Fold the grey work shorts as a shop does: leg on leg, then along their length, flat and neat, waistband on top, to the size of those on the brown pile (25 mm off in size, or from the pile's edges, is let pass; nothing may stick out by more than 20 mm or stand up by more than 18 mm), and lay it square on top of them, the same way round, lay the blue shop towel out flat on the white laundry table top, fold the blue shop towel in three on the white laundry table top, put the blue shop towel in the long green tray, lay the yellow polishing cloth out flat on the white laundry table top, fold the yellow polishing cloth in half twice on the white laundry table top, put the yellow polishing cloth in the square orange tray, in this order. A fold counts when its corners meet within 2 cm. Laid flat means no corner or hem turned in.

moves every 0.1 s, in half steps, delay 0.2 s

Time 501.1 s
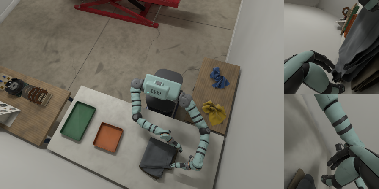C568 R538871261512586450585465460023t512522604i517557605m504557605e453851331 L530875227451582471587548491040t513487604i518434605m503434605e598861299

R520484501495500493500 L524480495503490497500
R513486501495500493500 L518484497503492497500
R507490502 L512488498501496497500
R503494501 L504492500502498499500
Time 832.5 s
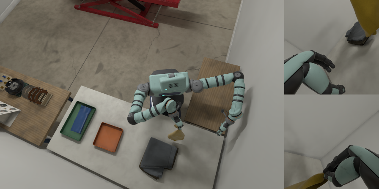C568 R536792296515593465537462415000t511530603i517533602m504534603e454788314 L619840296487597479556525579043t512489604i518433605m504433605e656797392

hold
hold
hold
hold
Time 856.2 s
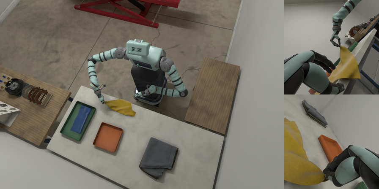C568 R366868374508596473529472409000t511531602i517534602m504534603e340835477 L447889392436572473566570527036t513485604i518436606m504436605e562865391

R471494475498494501500
R467492478498494501500
R464490481500494500500
R462488483500494500500
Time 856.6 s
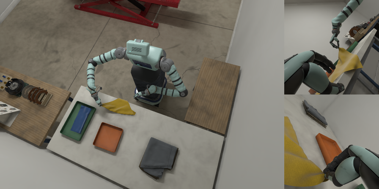C568 R360868367510596473534472410000t511531602i517534602m504534603e342838470 L447889392436572473566570527036t513485604i518436606m504436605e562865391

R468490488499496502500
R478492493499498502500
hold
R498496501500500500500
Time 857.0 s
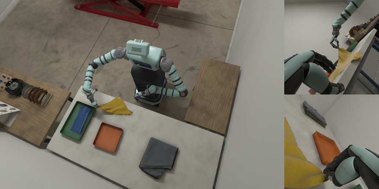C568 R351866363511596474538472412000t511531602i517534602m504534603e343839465 L447889392436572473566570527036t513485604i518436606m504436605e562865391

hold
hold
hold
L479500506500494500500
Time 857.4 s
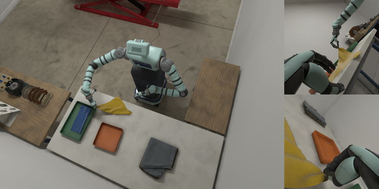C568 R350866363511596474538472412000t511531602i517534602m504534603e344839464 L447889392436572473566570527036t513485604i518436606m504436605e562865391

L456502512500488500500
L436504517500482500500
L425506520500478500500e399568518
L418510519500476500500
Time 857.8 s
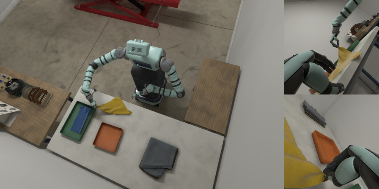C568 R350866363511596474538472412000t511531602i517534602m504534603e344839464 L440889394438572469565570531036t513485604i518436606m504436605e556870391

L418512518500476500500
L424512518500476500500e397548548
L428512517498476501500
L426510517498474501500
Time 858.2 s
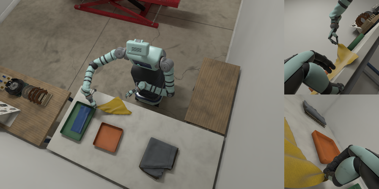C568 R350866363511596474538472412000t511531602i517534602m504534603e344839464 L422893397444572459558569543036t513485604i518436606m504436605e534885399

L427508519500474500500e400520561
L432508516500474500500
L440508509500476500500e414494541
L458504499500482500500e436484515
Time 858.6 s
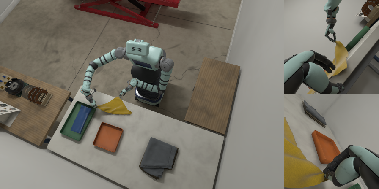C568 R350866363511596474538472412000t511531602i517534602m504534603e344839464 L405895401453572448549570553036t513485604i518436606m504436605e512892412

R504496501 L474498488500490500500
L480496480e474478480
L484494477e478474464
L491496480e486478469
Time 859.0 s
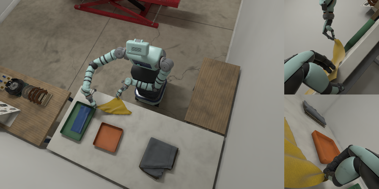C568 R350866363511596474538472412000t511531602i517534602m504534603e344839464 L396897399460572443542569558036t513485604i518436606m504436605e498890418

L494496485
L498496492e495490487
hold
hold
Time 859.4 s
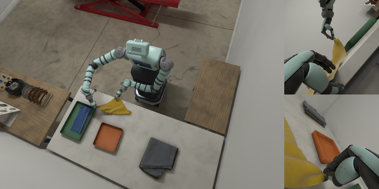C568 R350866363511596474538472412000t511531602i517534602m504534603e344839464 L393897395460572443542569558036t513485604i518436606m504436605e494886412

hold
hold
L502488499e496494493
L504480499e494490487
L502478499e494488485
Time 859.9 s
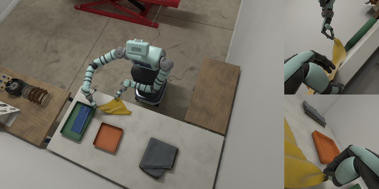C568 R350866363511596474538472412000t511531602i517534602m504534603e344839464 L393896395460572443542569558036t513485604i518436606m504436605e494885411

L502480499
L502480499e493490489
L501480498
hold
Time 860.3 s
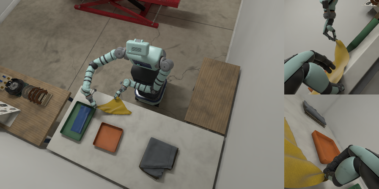C568 R350866363511596474538472412000t511531602i517534602m504534603e344839464 L393892395460572443542569558036t513485604i518436606m504436605e493884409

L502494501
hold
hold
L505498503t500497500i500504500m500503500
L507500504t500495500i500506500m500505500
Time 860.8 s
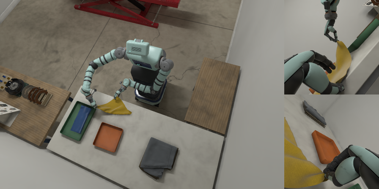C568 R350866363511596474538472412000t511531602i517534602m504534603e344839465 L393891394460572443542569558036t513485604i518436606m504436605e493883408

L510502506t500495500i500506500m500505500
L509502504t500496500i500506500m500505500
L507502504t500496500i500506500m500505500
L507502504t500496500i500506500m500505500
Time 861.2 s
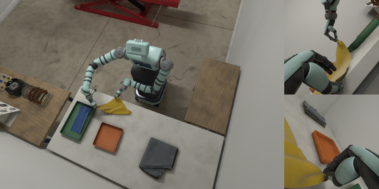C568 R350866363511596474538472412000t511531602i517534602m504534603e344839465 L394891395460572443542569558026t513481604i518442606m504441605e494883408

Lt500496500i500507500m500505500
Lt500496500i500507500m500506500
L502496501t500496500i500507500m500506500
Lt500496500i500507500m500506500
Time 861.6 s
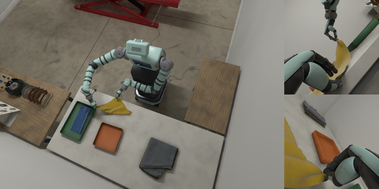C568 R350866363511596474538472412000t511531602i517534602m504534603e344839465 L395892396460572443542569558015t513476604i518450606m504447606e495884408

Lt500495500i500507499m500506500
Lt500495500i500507498m500506500
Lt499495500m500506499
Lt500495500m500506499
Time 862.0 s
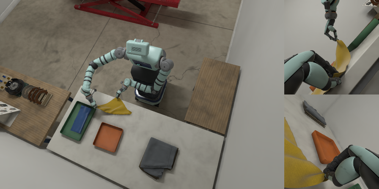C568 R350866363511596474538472412000t511531602i517534602m504534603e344839464 L395892396460572443542569558002t513471605i518458605m504455606e495884408

Lt500493500m500505500
Lt500492499
Lt500492497i499505498m500503498
Lt501485495i498509496m500505497
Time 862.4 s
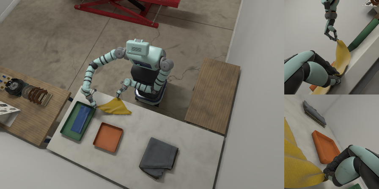C568 R350866363511596474538472412000t511531602i517534602m504534603e344839464 L395892396460572443542569558000t513469606i518459605m503460606e495884408

Lt502479492i498513494m501507496
hold
hold
hold
hold
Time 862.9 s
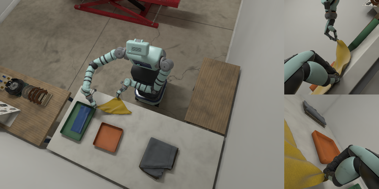C568 R350866363511596474538472412000t511531602i517534602m504534603e344839464 L395892396460572443542569558000t513466605i517460605m504461606e495884408

Li499512494
R502492501 L504492499
R505486503 L509480494502502499500
R507478504 L516464490504504499500
R510470506498498501500 L524456488503506497500
R511466510498500499500 L529452486503508497500i497511495e524488465
